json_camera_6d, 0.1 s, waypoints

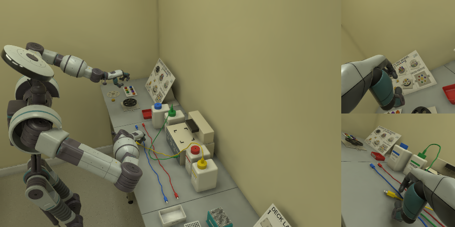R -222 214 2112, 8 65 76, 67 -60 44, 16, tips 24 32 133, 26 84 135, 9 54 93. L -358 -243 2396, 46 51 73, -69 72 -7, 16, tips 24 -33 133, 26 -84 135, 9 -54 93. Base. Camera 1394, 0 -83 -56
{"right": {"position": [-0.222, 0.214, 2.112], "rotation": [-0.739, -0.473, 0.480, 0.669, -0.600, 0.438], "gripper": 0.016, "thumb": [0.024, 0.032, 0.133], "index": [0.026, 0.084, 0.135], "middle": [0.009, 0.054, 0.093]}, "left": {"position": [-0.358, -0.243, 2.396], "rotation": [0.558, 0.477, -0.679, -0.694, 0.717, -0.066], "gripper": 0.016, "thumb": [0.024, -0.033, 0.133], "index": [0.026, -0.084, 0.135], "middle": [0.009, -0.054, 0.093]}, "base": [0.000, 0.000, 0.000]}

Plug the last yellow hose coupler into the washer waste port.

{"right": {"position": [-0.226, 0.212, 2.132], "rotation": [-0.731, -0.474, 0.491, 0.680, -0.449, 0.580], "gripper": 0.016, "thumb": [0.024, 0.032, 0.134], "index": [0.025, 0.085, 0.135], "middle": [0.009, 0.055, 0.092]}, "left": {"position": [-0.358, -0.242, 2.397], "rotation": [0.554, 0.482, -0.679, -0.695, 0.717, -0.059], "gripper": 0.017, "thumb": [0.025, -0.032, 0.135], "index": [0.026, -0.084, 0.135], "middle": [0.009, -0.054, 0.093]}, "base": [0.000, 0.000, 0.000]}
